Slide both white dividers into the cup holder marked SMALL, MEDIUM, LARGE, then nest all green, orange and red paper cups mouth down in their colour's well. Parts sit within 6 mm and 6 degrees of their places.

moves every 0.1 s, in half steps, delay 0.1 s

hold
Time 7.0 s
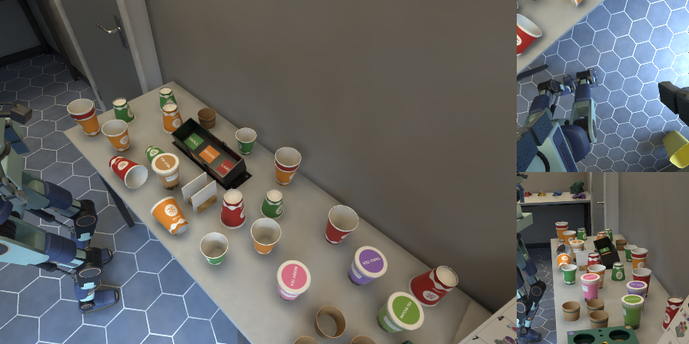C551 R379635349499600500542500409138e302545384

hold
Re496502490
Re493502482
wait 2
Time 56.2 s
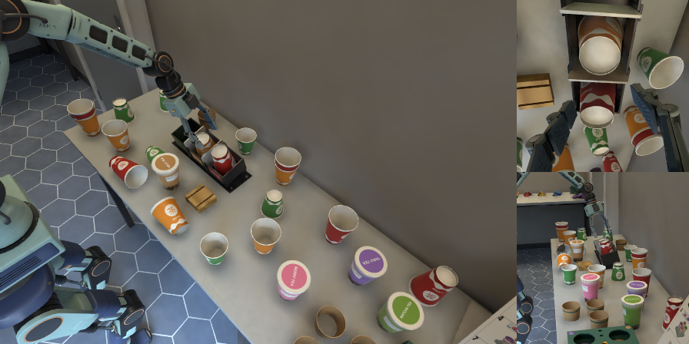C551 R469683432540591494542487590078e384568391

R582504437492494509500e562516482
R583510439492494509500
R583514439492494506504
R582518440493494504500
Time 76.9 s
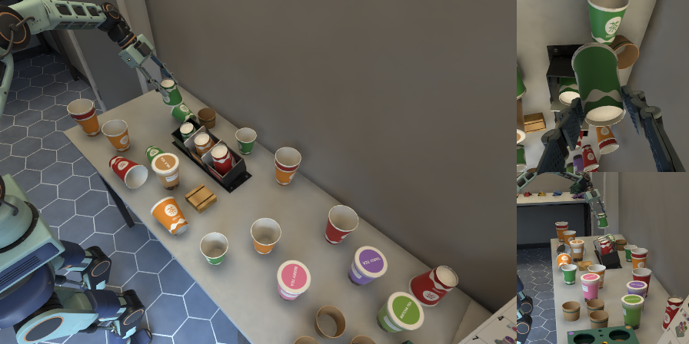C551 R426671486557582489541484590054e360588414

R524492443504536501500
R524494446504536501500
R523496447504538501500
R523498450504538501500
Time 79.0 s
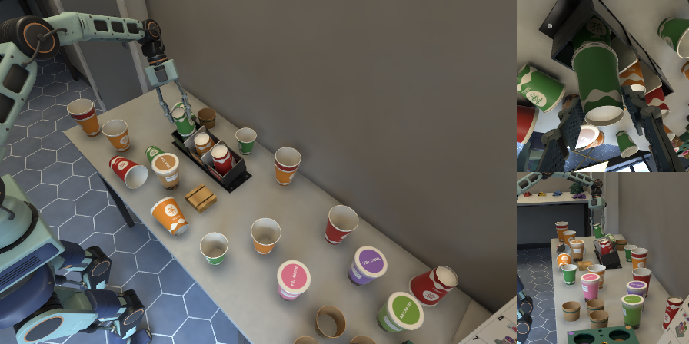C551 R439683459531586460594478526054e374594415

R513578515e509562522
R510558512501500499500e510544512
R507534507
R504518504
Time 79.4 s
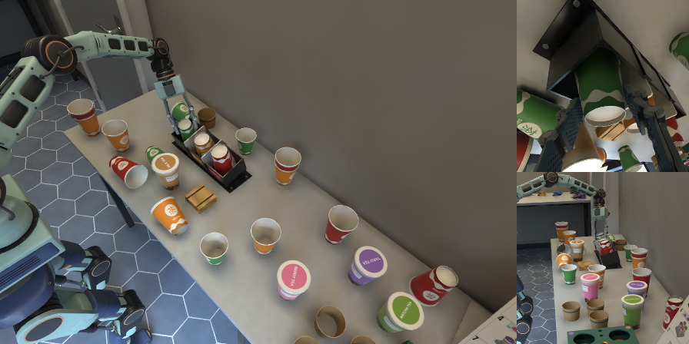C551 R443700462531586460594478526059e378608420

R501510501
R501506501500500500509
hold
R500502500
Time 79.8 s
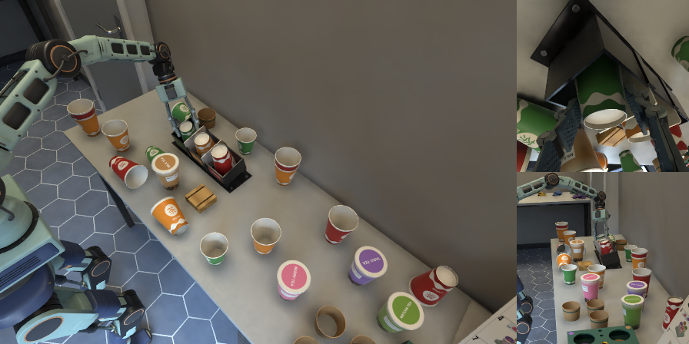C551 R443702462531586460594478526070e378609420

hold
hold
hold
R497482500
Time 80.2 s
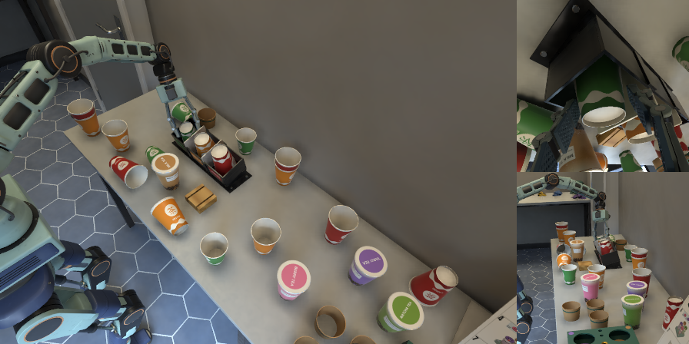C551 R443702462531586460594478526069e378609420

R492464500
R487446496504498504500
R488440486507496510500
R496454458515492517500
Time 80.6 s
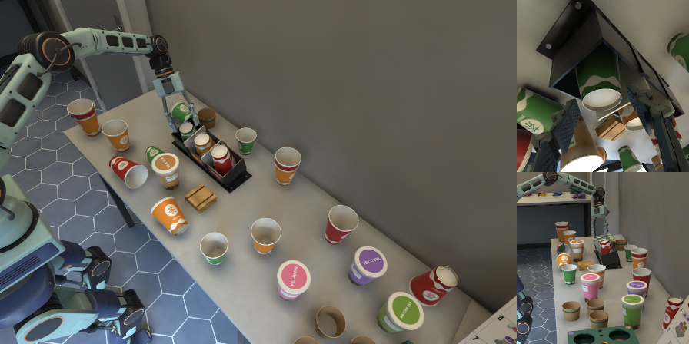C551 R441694462530588462594479527069e377603419

R504478429519488524505
R509490406522486526500
R509494398522488524500
R510498391520488522500
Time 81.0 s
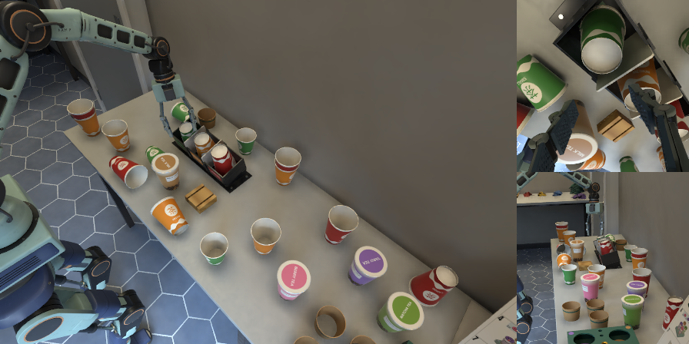C551 R442689446518596478594490533074e379580405

R510500391519488521504
R513502394517490519500
R512502395516490518503
R513504394517490517500
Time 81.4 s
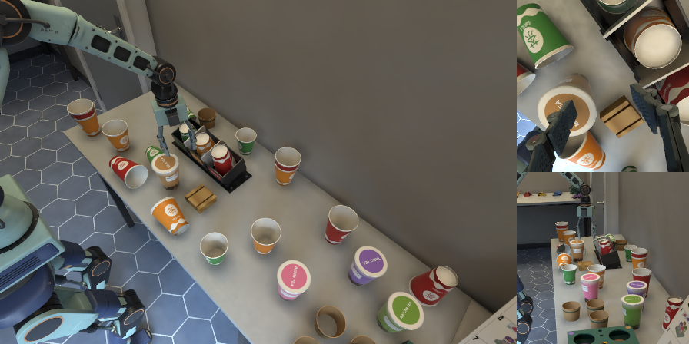C551 R444689419503600496591499542082e389562380

R513506391519490518503
R513506394519488518500e536484424
R512506395520488517503
R513508394520488517500
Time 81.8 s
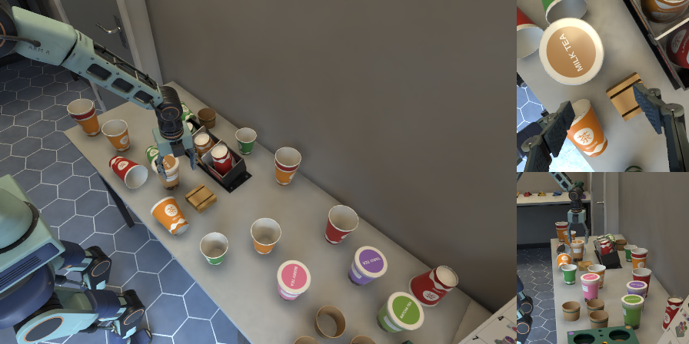C551 R446690396490599511587503549088e397558362

R513510394522488515500
R513512396523488516500
R510514399526486516500
R509518415529486516500
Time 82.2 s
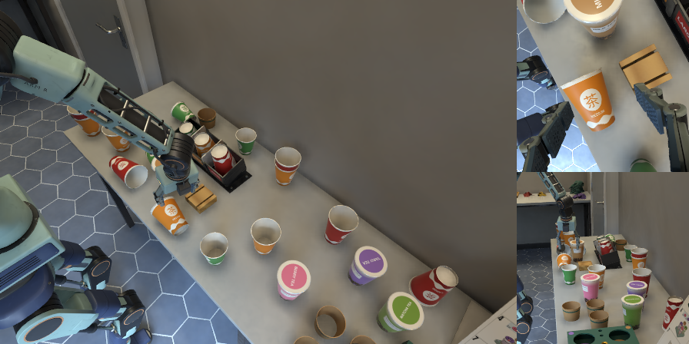C551 R448692376479594526583503556088e404559350

R506520433527488515500
R502522463519492512500
R498522490509496505500
R499514501501498501500
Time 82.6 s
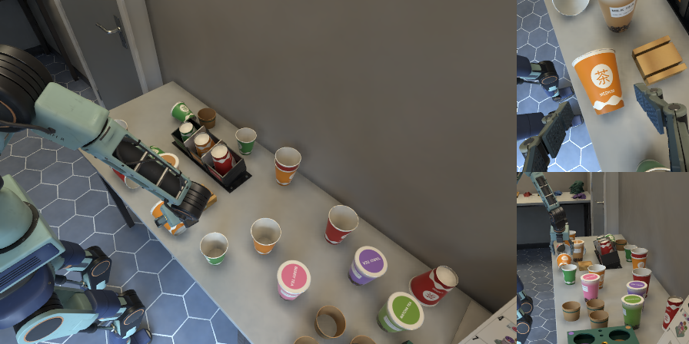C551 R449697365467586540578500563088e417568336

hold
R500500500500500500500
hold
R500504500
R499520501499496499500
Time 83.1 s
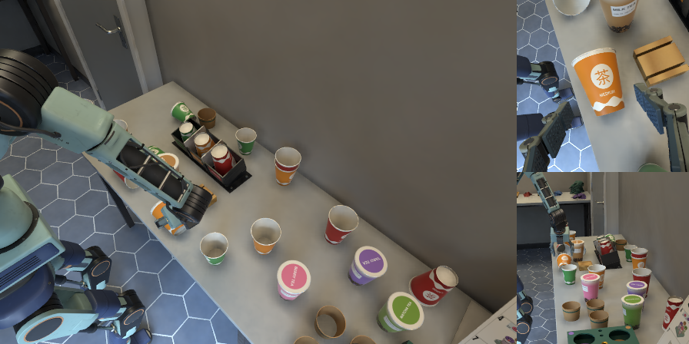C551 R449698365467585540577501563088e418569336

R496540504499494499500
R492562509499494499500
R490578510499494499500
R489576512e540546510
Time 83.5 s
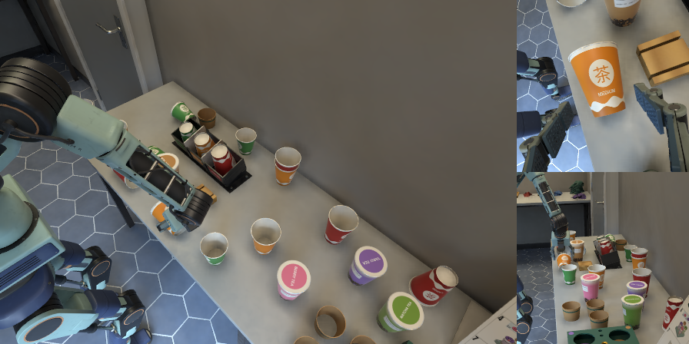C551 R447708366466586538575501566088e424576336

R492562512
R492540509
R496520504501500499469
R499510501
